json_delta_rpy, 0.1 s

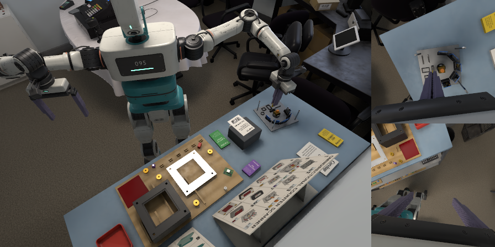R 329 -304 306, 0 0 -100, -1 -100 0, 128. L 190 646 79, 0 -1 -100, 96 28 0, 2. Base. Camera 947 166 930, -63 0 -78, 9 99 -7

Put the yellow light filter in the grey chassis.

{"left": {"position": {"x": -0.2, "y": 0.6, "z": -5.0}, "grip": 0.00}}
